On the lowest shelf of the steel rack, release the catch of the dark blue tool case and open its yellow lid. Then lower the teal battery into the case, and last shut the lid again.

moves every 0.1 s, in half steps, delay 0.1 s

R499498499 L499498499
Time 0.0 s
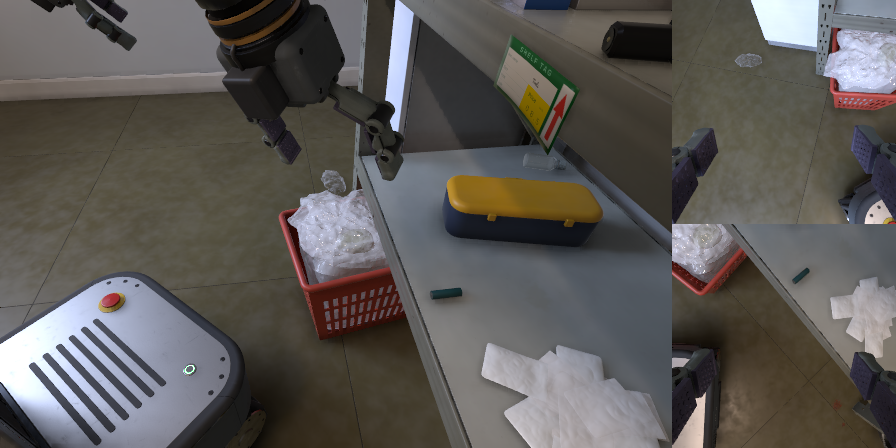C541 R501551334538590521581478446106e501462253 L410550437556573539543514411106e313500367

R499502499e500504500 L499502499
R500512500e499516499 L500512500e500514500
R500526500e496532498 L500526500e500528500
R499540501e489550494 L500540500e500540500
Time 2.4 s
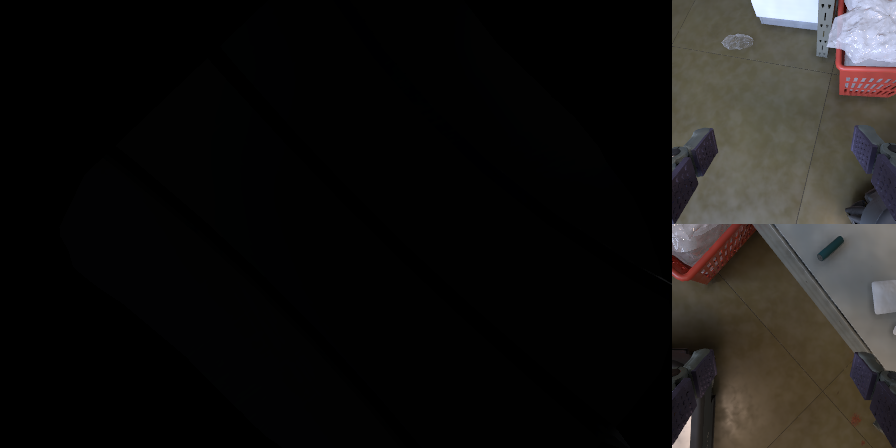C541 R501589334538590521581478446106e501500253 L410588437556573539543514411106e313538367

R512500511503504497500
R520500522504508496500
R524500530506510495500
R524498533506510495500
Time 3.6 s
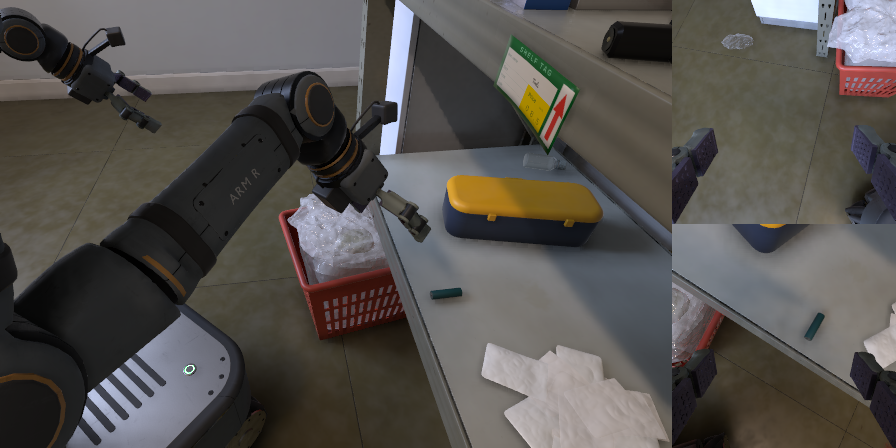C541 R524590363557579521558479421106e450554281 L410588437556573539543514411106e313538367

R575498594517530483500
R575498594517530483500
R575498594519528483500
R577498593519528483500
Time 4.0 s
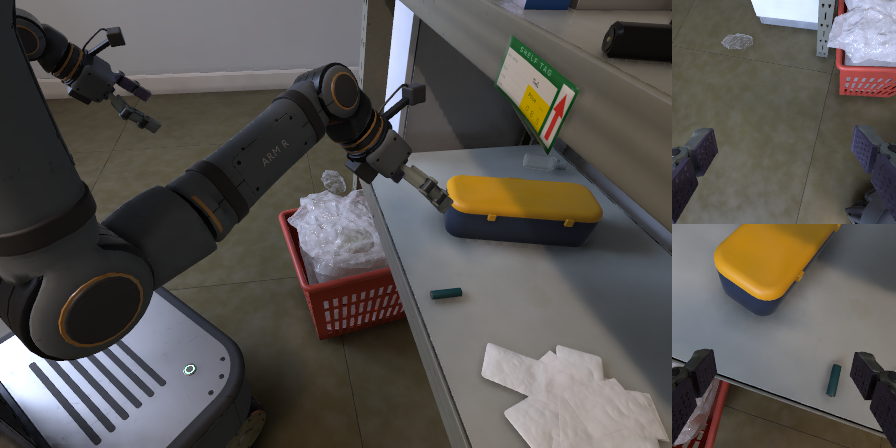C541 R538590381568571517539484410106e452558306 L410588437556573539543514411106e313538367

R575498591519528483500
R575498591517528483500
R575498591517528483500
R575498591518528484500
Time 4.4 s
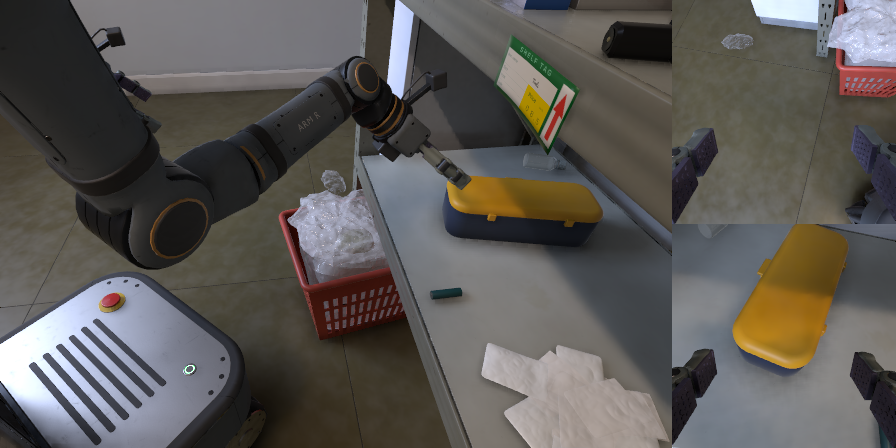C541 R552591398577562510520490403106e461554327 L410588437556573539543514411106e313538367

R575498591518528484500
R567496582516526485500
R542496551
R519496518507506496500
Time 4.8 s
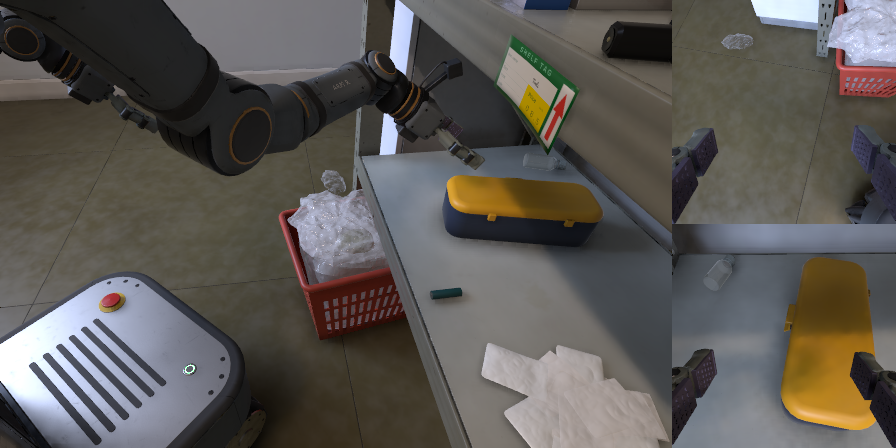C541 R564591414584555502504498400106e473542346 L410588437556573538543514411106e313538367

R504498499
hold
hold
hold
hold
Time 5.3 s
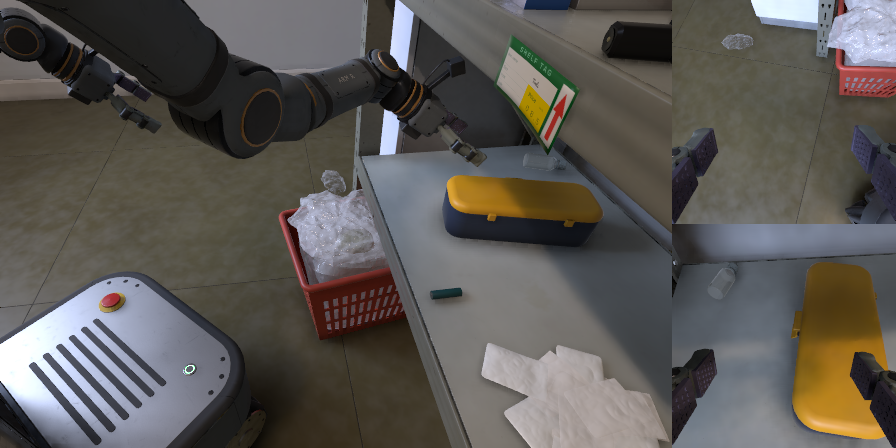C541 R564591414584555503503500400106e473542346 L410588437556573538543514411106e313538367

R500496497
R502496496
hold
hold
hold
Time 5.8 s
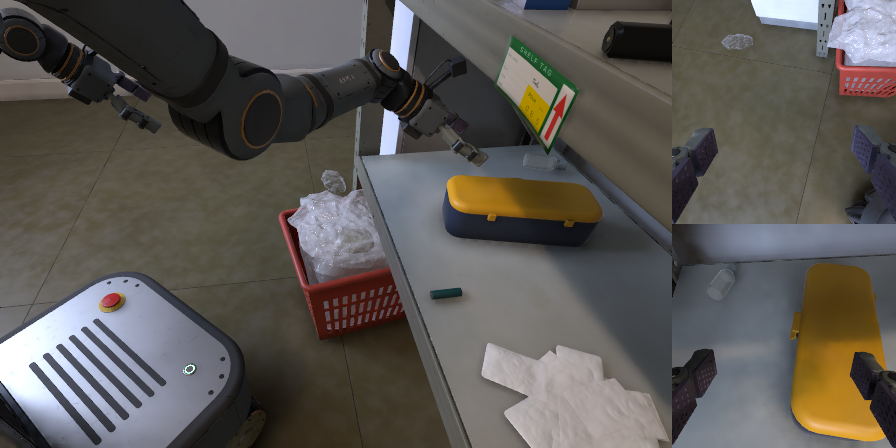C541 R565590414584555503503500400106e473542346 L410588437556573538543514411106e313538367

hold
L499500499
R499496499 L499502499
Re500508500 L499506499e500508503
L500508500e498512504
Re499518499 L500512500e498516504
Re499518499 L500514500e501518501
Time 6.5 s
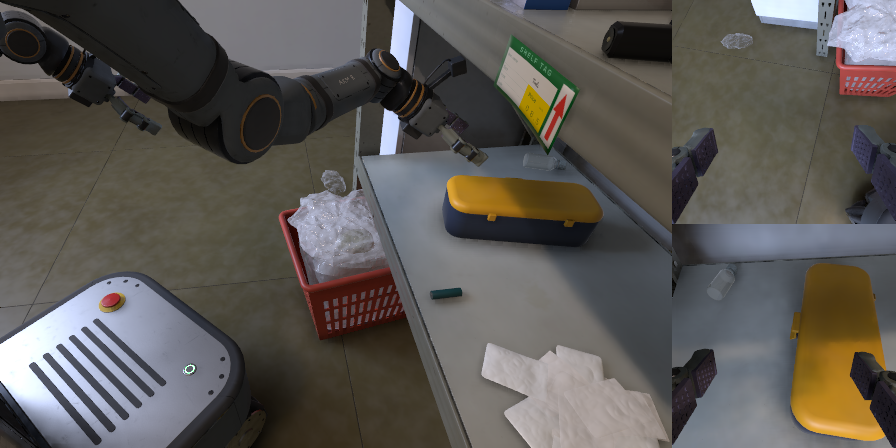C541 R565590414584555503503500400106e473544345 L410590437556573538543513411106e313540367

Re499522499 L499518499e500522500
Re497526500 L499520499e500524500
Re497528500 L499524499e500528500
Re497530500 L500526500e501530501
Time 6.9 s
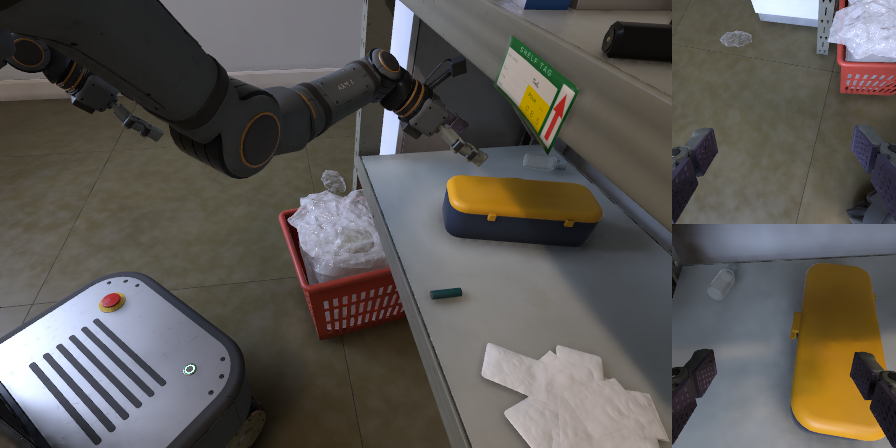C541 R565590414584555503504500400106e472549345 L410594437556573539543514411106e313544367

Re499532501 L500530500e503534500
Re499534501 L500532500e501536501
Re499536501 L500534497e500538500
R500496500e500538503 L500536497e500540500
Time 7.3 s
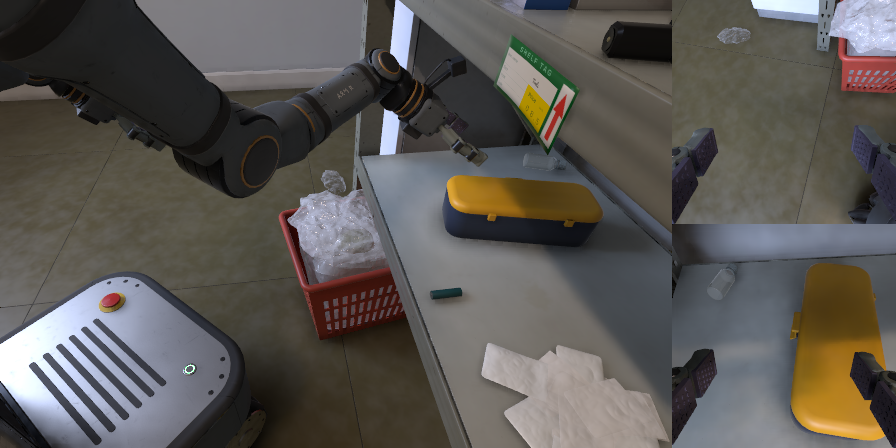C541 R564590414584555503504500400106e472556344 L410600437556573538543514411106e313551367

Re500540503 L499538499e500542500
Re500542503 L500542500e501544501
Re501542504 L500544500e501546501
Re501542504 L500544500e500548500
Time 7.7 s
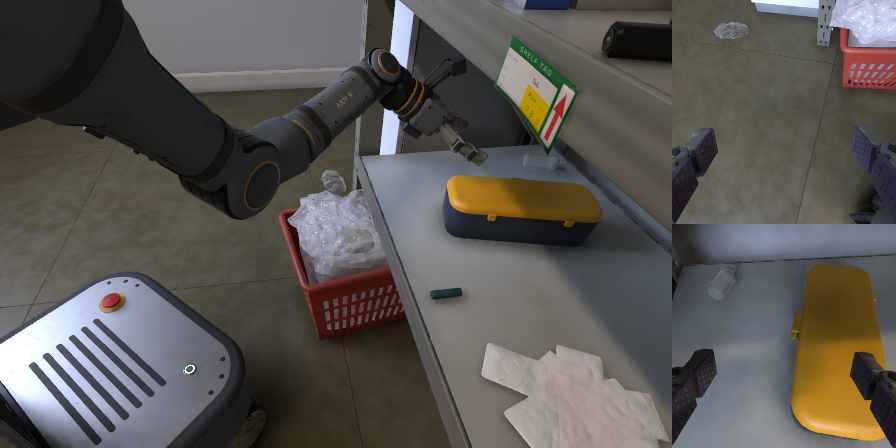C541 R564590414584555503504500400106e471564345 L410608437556573538543514411106e313559367

Re502542506 L499546499e501548499
Re502542506 L499548499e503550497
Re504542507 L499548499e504550496
Re504540507 L500550500e504550496
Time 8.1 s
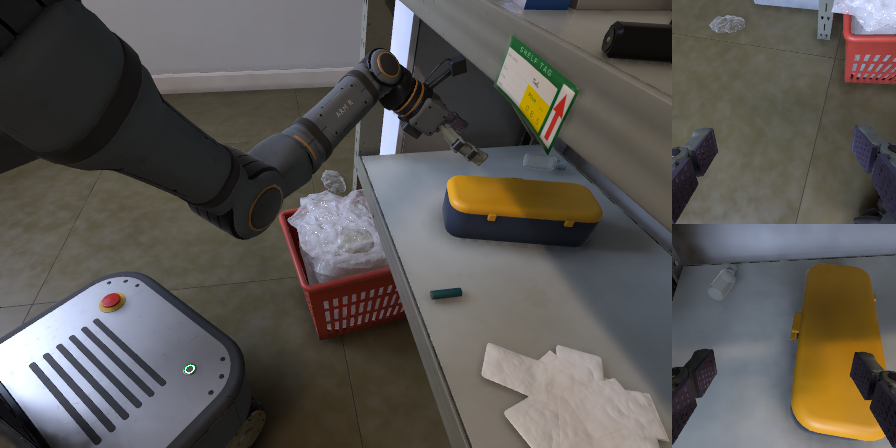C541 R565590414584555503504500400106e472572346 L410617437556573539543514411106e313568367

Re505540509 L500550500e506552495
Re505540509 L500552500e506552495
Re506538510 L500548497e503550497
Re506538510 L500546497e500548500
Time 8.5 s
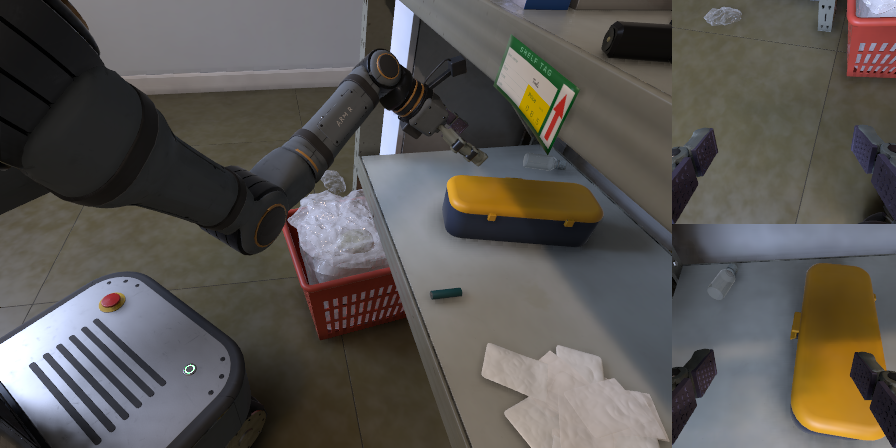C541 R565590414584555503504500400106e472579347 L410627437556573539543514411106e314577366

Re506538510 L499544499e500548500
Re508536512 L500544500e500548503
Re508536512 L500546500e503550500
Re508536512 L500548500e501550499
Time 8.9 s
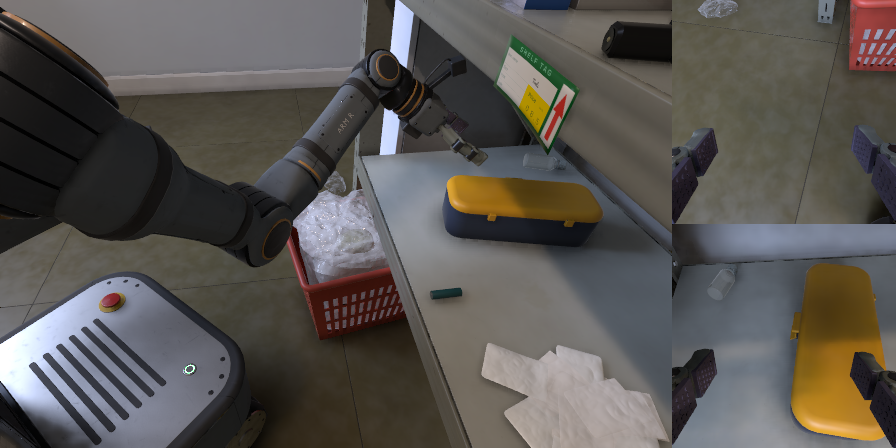C541 R565590414584555503504500400106e473587349 L410636437556573539543514411106e314586366

Re508534512 L499548499e501550499
Re509534513 L499546499e500548500
Re509534513 L500544500e499548501
Re509532513 L500544500e500548503
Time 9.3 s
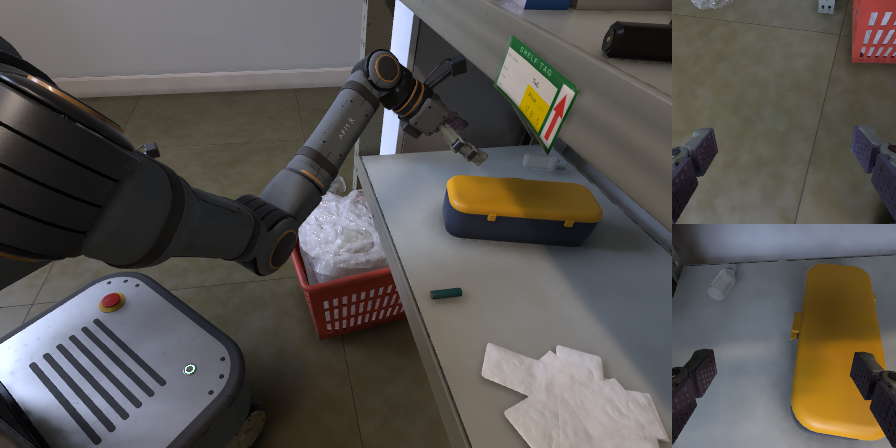C541 R564590414584555503504500400106e475593352 L410645437556573539543514411106e314595366

Re509532513 L500546500e501548501
Re509530513 L499546499e501548499
Re509530513 L500544500e501548499
Re509528513 L500542500e500546500
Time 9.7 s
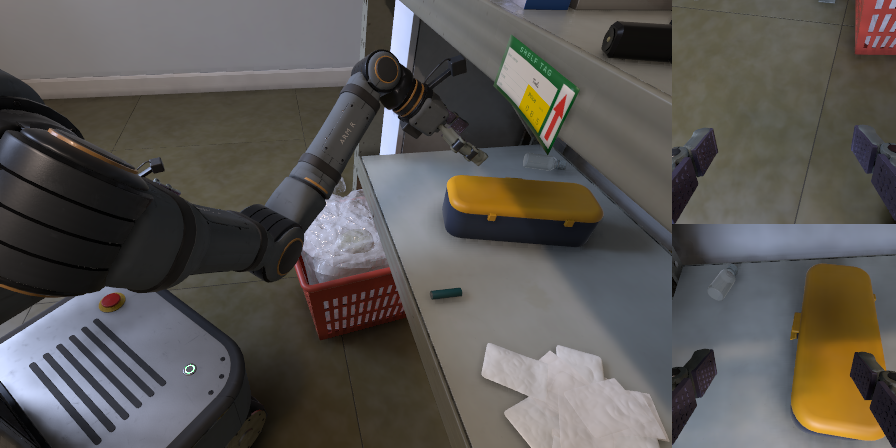C541 R564590414584555503504500400106e477599354 L410654437556573539543514411106e314604366

Re509528513 L500540500e500546503
Re510528515 L499538499e497544505
Re510526515 L499536499e494544508
Re511524512 L500534500e495540507
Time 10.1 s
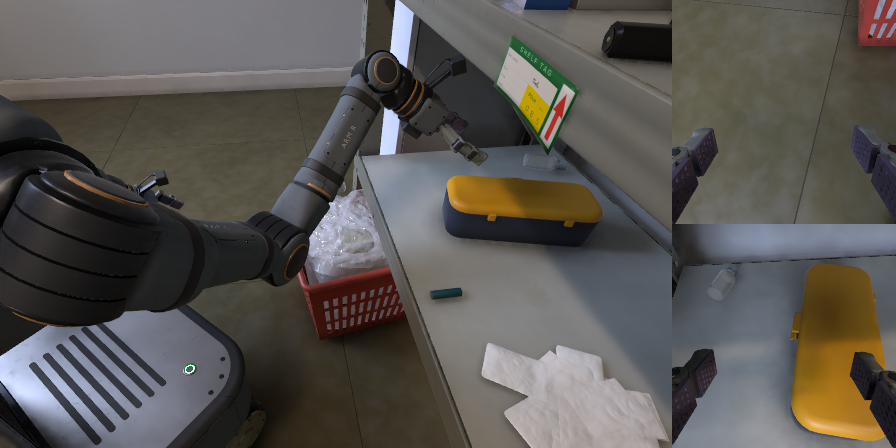C541 R564590414584555503503500400106e478604357 L410662437556573539543514411106e313613367

Re509520510 L500532500e498536504
R500500497e508518509 L500528500e500532500
Re507516507 L500526500e500530500
Re505514506 L500524500e501526499
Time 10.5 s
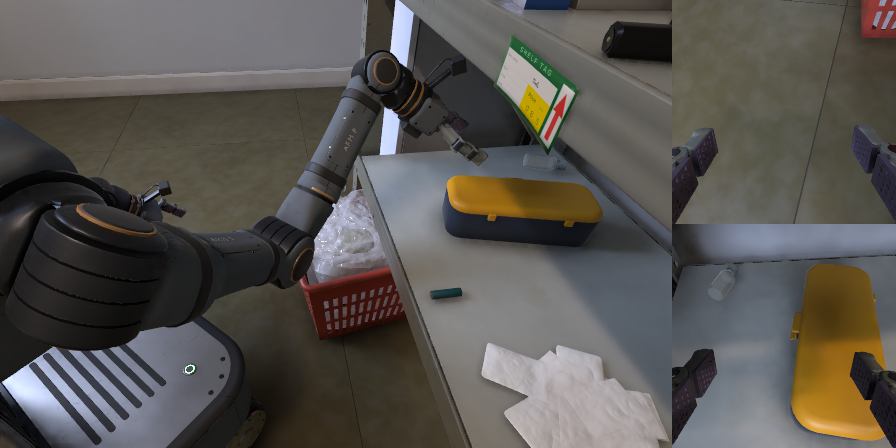C541 R565590414584555503504500400106e480608359 L410668437556573539543514411106e313619368

Re505510506 L500520500e501524499
Re504508504 L499518499e501520499
R500500500 L499514499e500516500
L500512500e500514500
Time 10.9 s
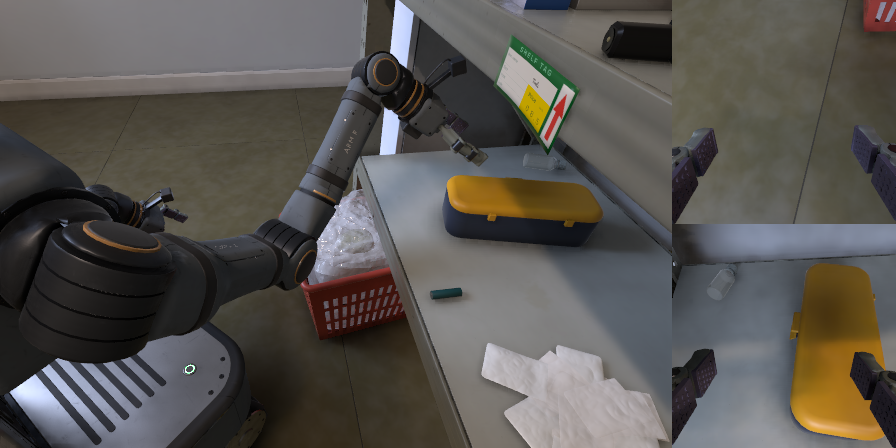C541 R565590414584555503503500400106e481609360 L410672437556573539543514411106e313623368

L500508500e501510499
Le501508499
hold
hold
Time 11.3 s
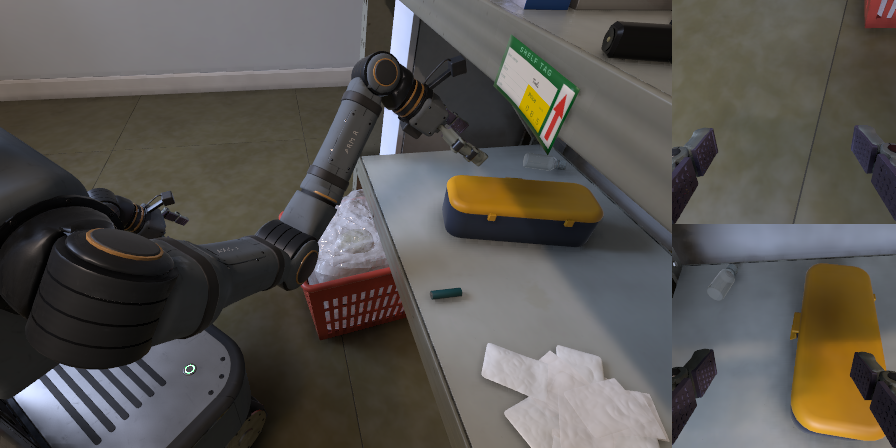C541 R565590414584555503503500400106e481610360 L410674437556573539543514411106e313624368

hold
R507508499483498499494
R513516499469498498489
R518522500458498497500 L500500500
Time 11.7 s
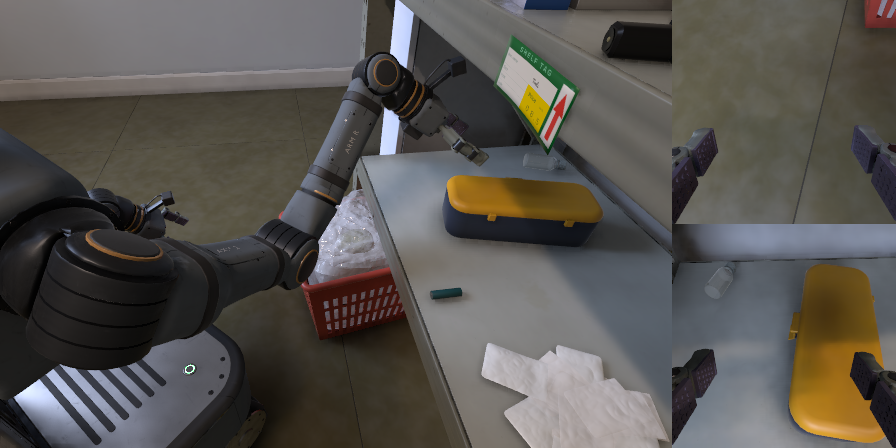C541 R566592414584554498504491401105e481609361 L410674437556573538543514411106e313624368

R518522500458498497484
R517522498458496497500
R517522498458496497494
R518520500458496497500
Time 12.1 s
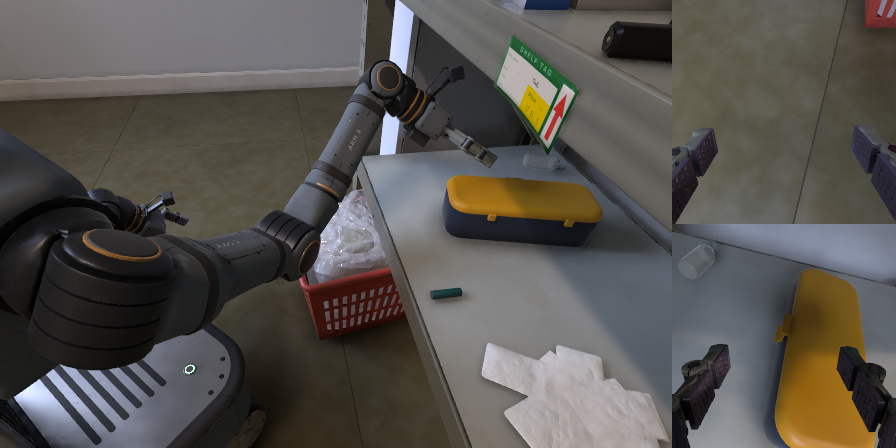C541 R569596414585550485506463407085e482606363 L410674437556573538543514411106e313624367

R518520500458498497493
R518520500458498497500
R518520500456496496493
R518522500458496497500
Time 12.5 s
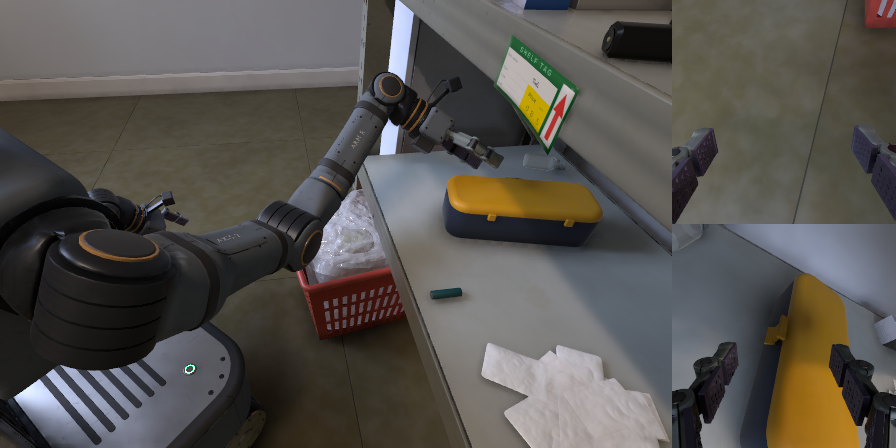C541 R573600414587542473506438422073e483602364 L410674437556573538543514411106e313624367

R517522498458496497493
R518520500458498497500
R517520501458496497494
R517520501458496497500
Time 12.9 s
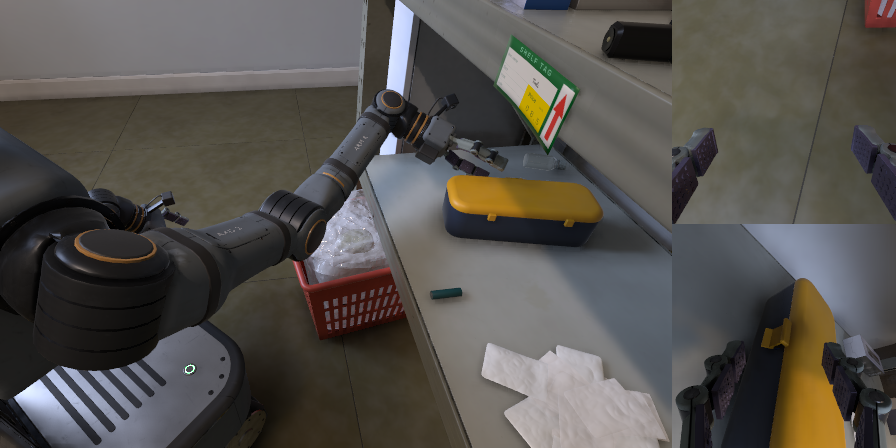C541 R576605414588531464505418442062e485597366 L410674437556573538543514411106e313624367

R516520500460496498500
R513512499475498498500
R504504499
R500498500499500501500
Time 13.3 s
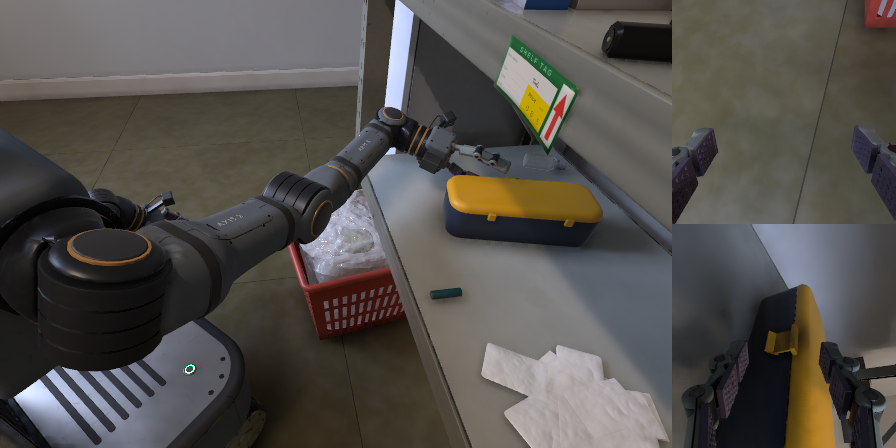C541 R579607415589522460504409459061e487591368 L410674437556573538543514411106e313624367

hold
hold
hold
hold
hold
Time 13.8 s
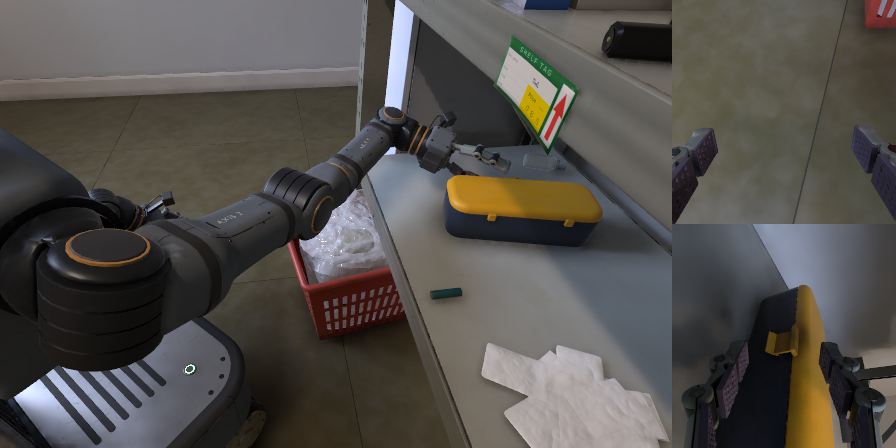C541 R579608415589523460505409459061e487590368 L410674437556573538543514411106e313624367

R509500489
R518502481
R526502475
R525502477
R518500484
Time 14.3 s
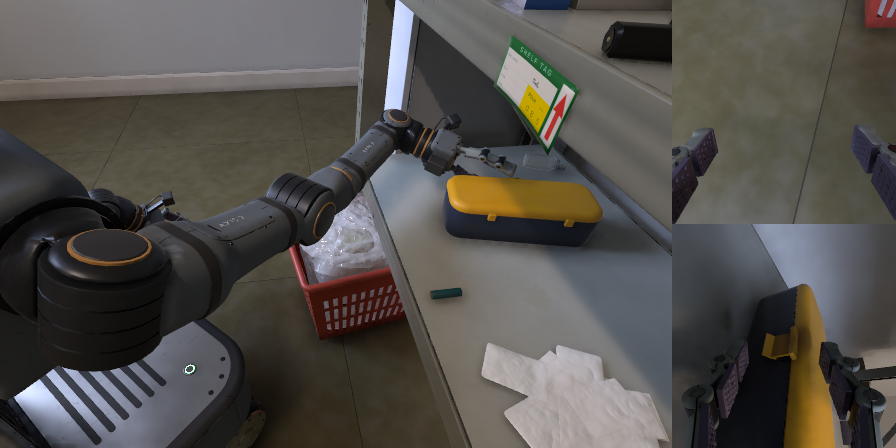C541 R582608412589523460505409459061e488593366 L410674437556573538543514411106e313624367

hold
hold
R499498499500500500481
hold
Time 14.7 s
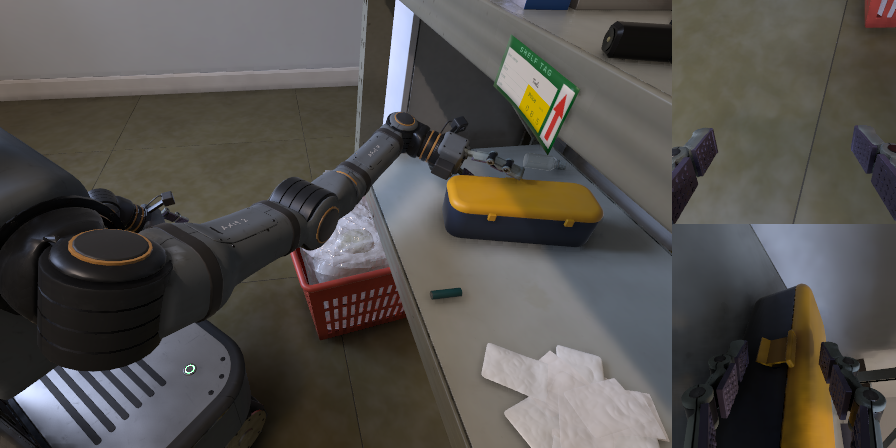C541 R584608411589523460505409459061e489593365 L410674437556573538543514411106e313624367

hold
hold
hold
hold
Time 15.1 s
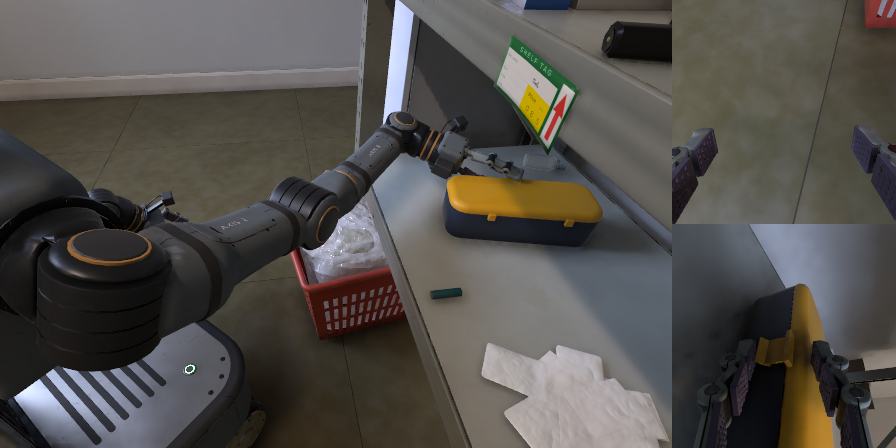C541 R584608411589523460505409459048e489593365 L410674437556573538543514411106e313624367

R499500499503498500493
R500498500513498499504
R499496501524500497500
R500492503534500496500
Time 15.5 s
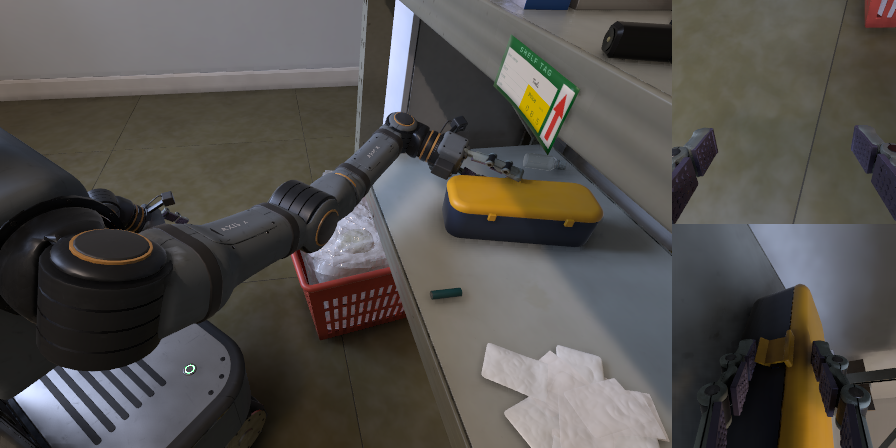C541 R584608411589523461504410456048e488595365 L410674437556573538543514411106e313624367

R499490501536500498500
R500484500533500498500
R500480497530500498490
R500472494524500497500
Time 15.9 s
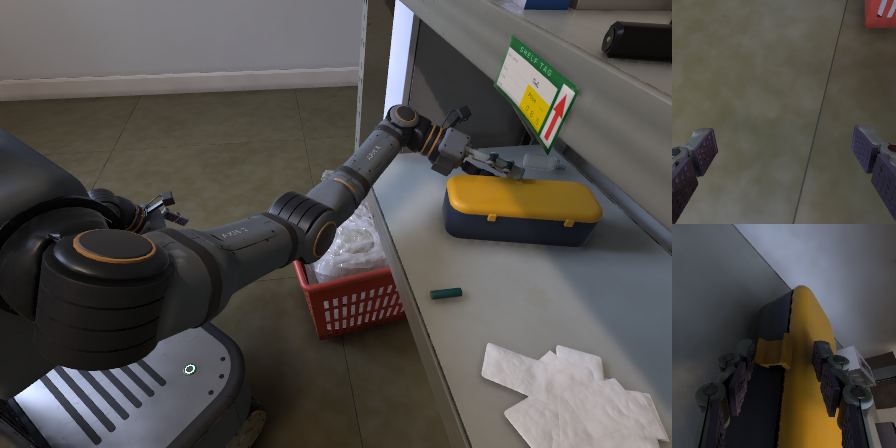C541 R584606411590529467503421438050e488600363 L410674437556573538543514411106e313624367

R499470490517500498500
R499478493510500499500
hold
hold
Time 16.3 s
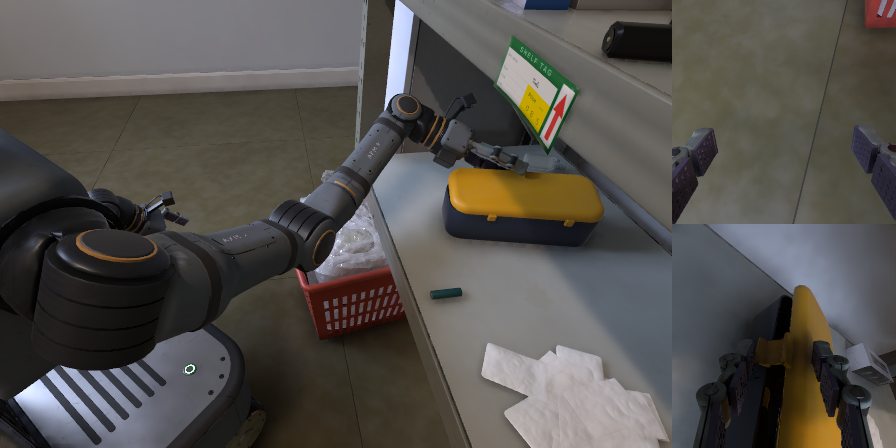C541 R584601410590532470502428431049e488601362 L410674437556573538543514411106e313624367

hold
hold
R500498497
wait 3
R501484492511500498500
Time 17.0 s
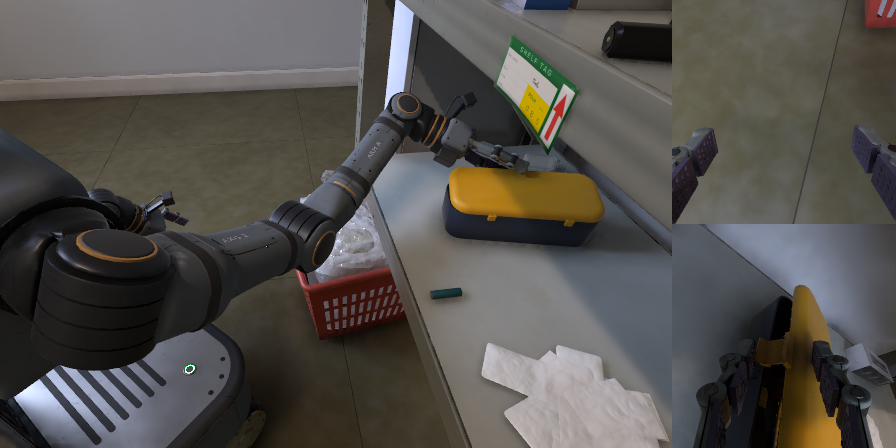C541 R584601410590531470502427431048e488602362 L410674437556573538543514411106e313624367

R498466483520502498514
R499450474524506500504
R498446470522510504500
R498444464525512507500
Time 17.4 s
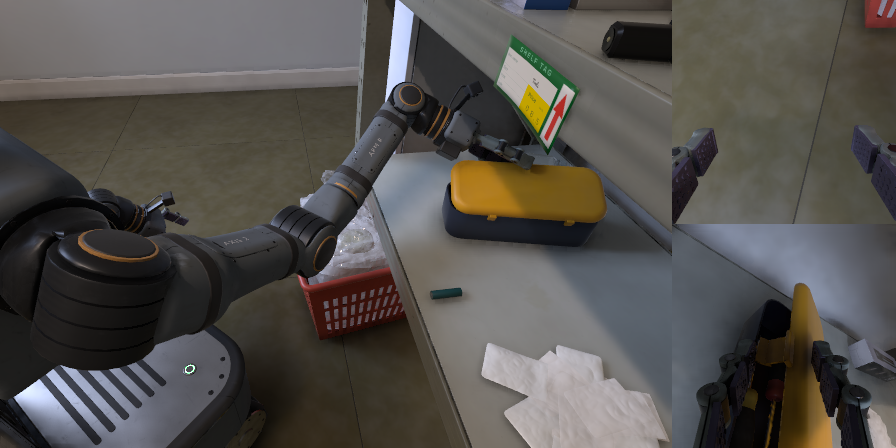C541 R583594406589536472501437423053e489602361 L410674437556573538543514411106e313624367

R497448457528514510495
R499456450529512515500
R499462450527508516500
R499474463518504511500
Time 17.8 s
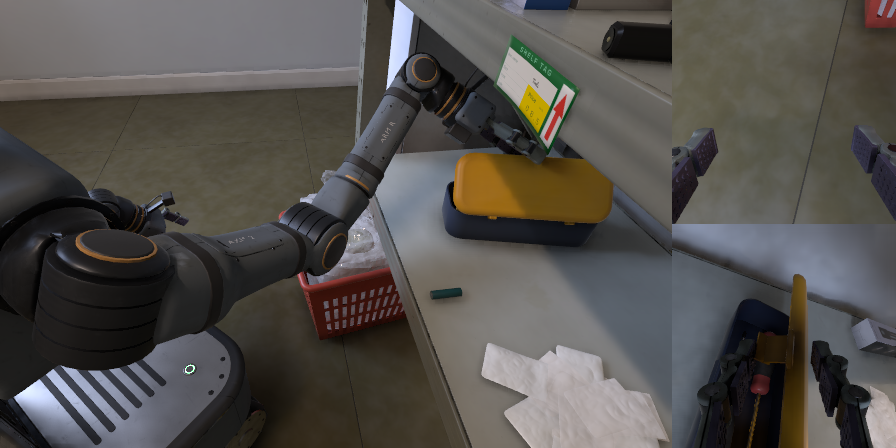C541 R583585398584548473500452412048e493600359 L410674437556573538543514411106e313624367

hold
hold
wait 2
L500496500
L500492500
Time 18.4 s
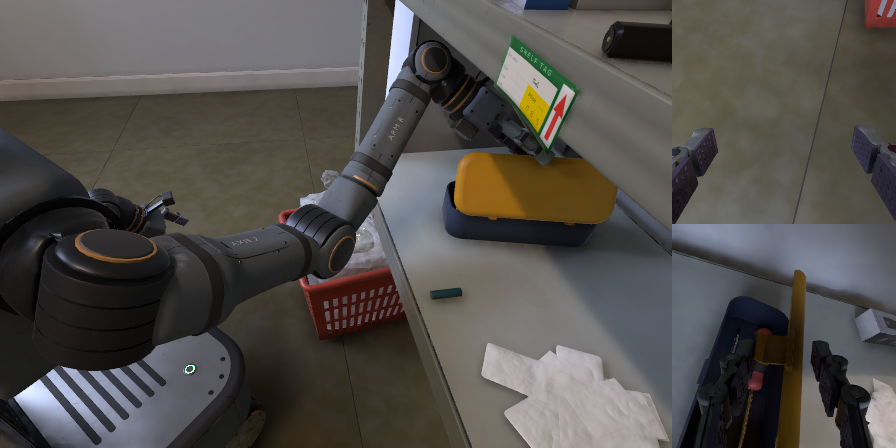C541 R583584396582551474500454411048e495600358 L410674437556573538543514411106e313624368

R500500500e497496497 L500484500e500486500
Re495492494 L499478499e503478497
Re495488491 L499470499e503470495
R499500499e495486491 L499466499e503468497
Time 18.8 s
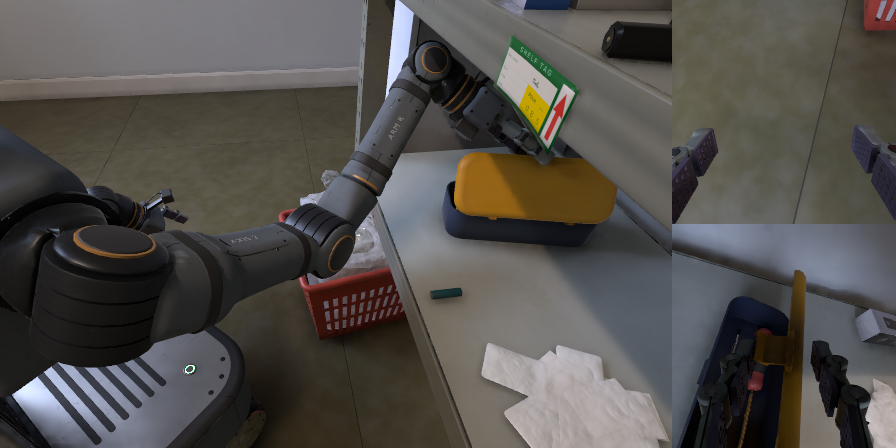C541 R583584396582551474500454411048e494598357 L410671437556573538543514411106e313620368

Re494484490 L500460500e501462499
Re494480490 L500456500e501458499
Re492478488 L500452500e500454500
Re492476488 L500450500e500454500
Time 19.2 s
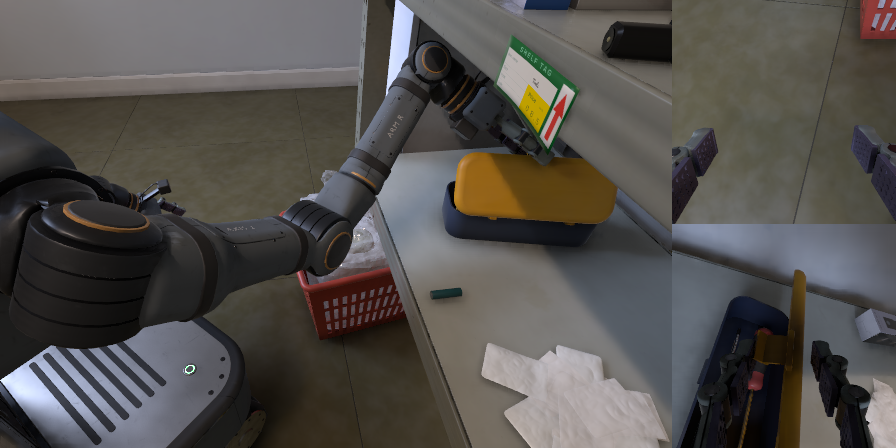C541 R583584396582551474500454411048e493595355 L410664437556573538543514411106e313612368

Re492476488 L500450500e500454500
Re492474488 L500452500e501454499
Re492474488 L500454500e503456497
Re494474490 L500458500e503458497
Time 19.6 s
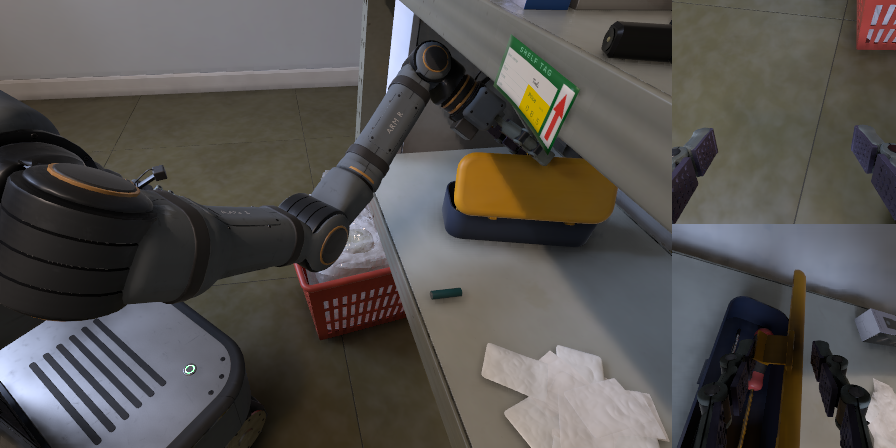C541 R583584396582551474500454411048e491590353 L410654437556573538543514411106e313604368

Re495478491 L499462499e501464499
R499496499e495480494 L499468499e501470499
Re496484496 L499476499e501478499
L500482500e501484499
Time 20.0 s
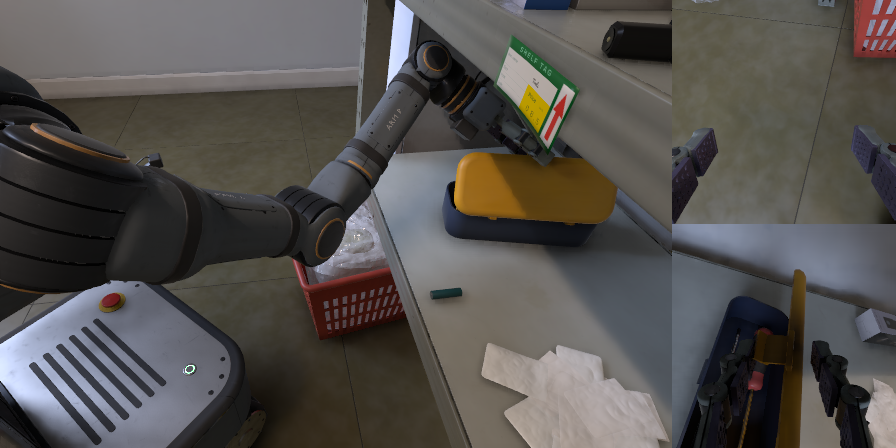C541 R583584396582551474500454411048e490586352 L410648437556573538543514411106e313597367

hold
hold
hold
R497488484516502497500
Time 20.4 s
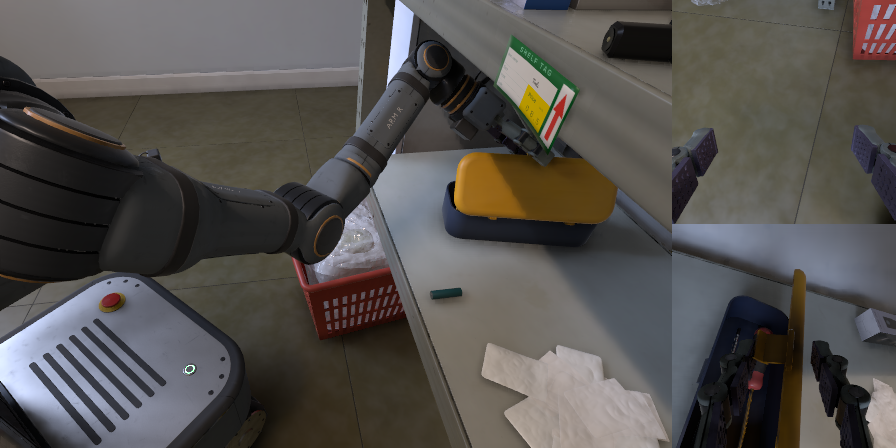C541 R583584396582551474500454411048e490586351 L410647437556573538543514411106e313597367

R496482469532504493500
R494480457542506493500
R495484459542506493500
R494488460543508494500
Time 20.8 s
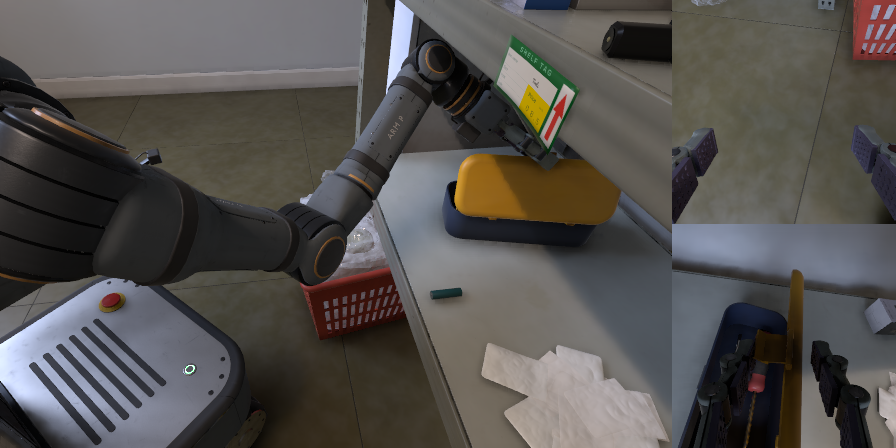C541 R582581390584552484496476403048e491592344 L410647437556573538543514411106e313597367

R494492460543508494500
R494494460543508494500
R495496461540510494500
R495500459540510494500
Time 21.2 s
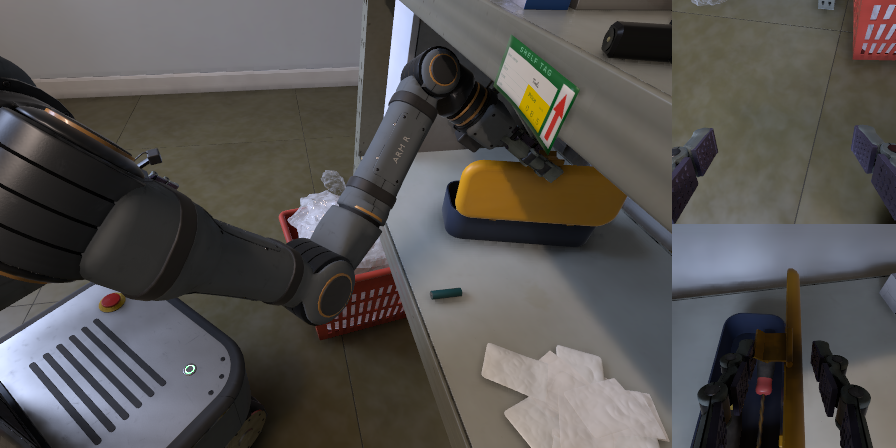C541 R581580382585552494491504400048e494597332 L410647437556573538543514411106e313597367

R496502456541510495500
R494506454541510495500
R494510454541510495500
R493514456541510495500
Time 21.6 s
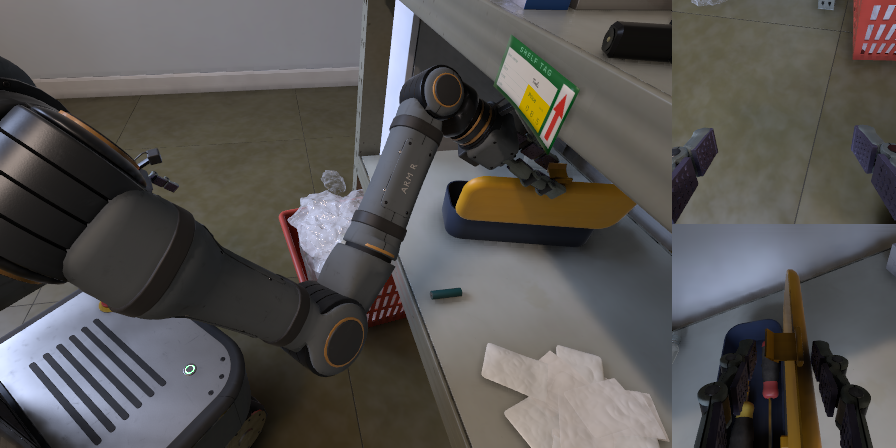C541 R580582374586550503485531406048e497599315 L410647437556573538543514411106e313597367

R494518454543508497500
R493522456543508497500
R494528457543506497500
R494534460541506495500
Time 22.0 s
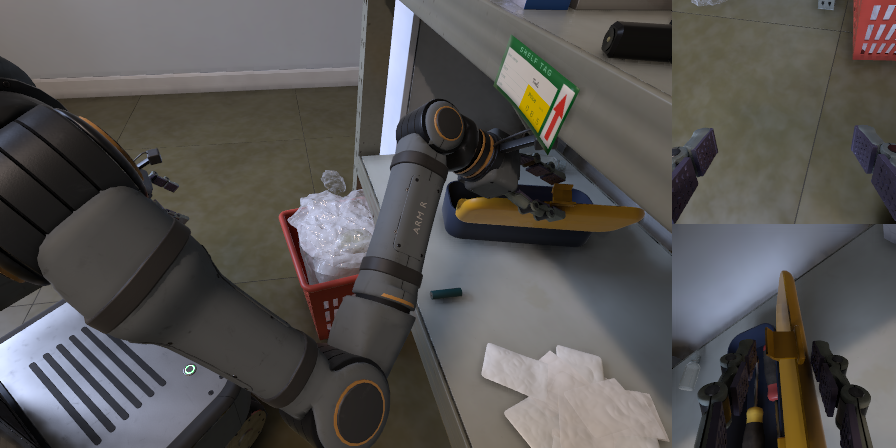C541 R579586366588546512482556419048e501594291 L410647437556573538543514411106e313597367

R495536461541506495500
R495540467543504497500
R496542471543502497500
R496546477543500494500
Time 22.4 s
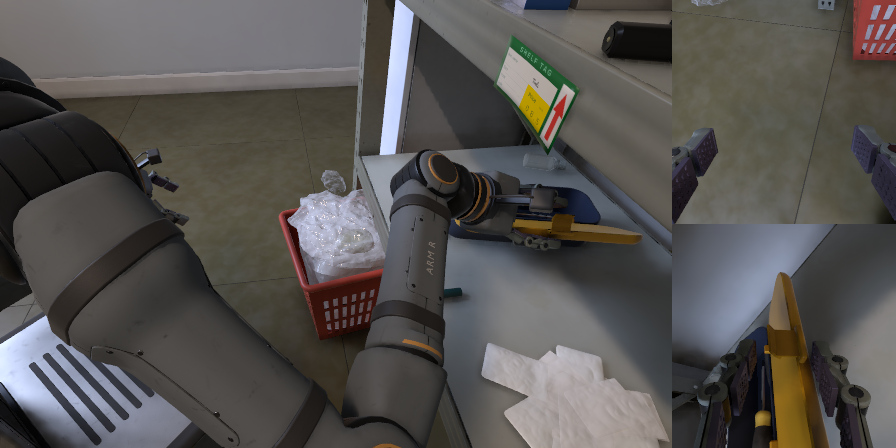C541 R579594359590539521482576438048e505577270 L410646437556573538543514411106e313597367

R497544481540500494500
R497530487527500497500
R498512494
hold
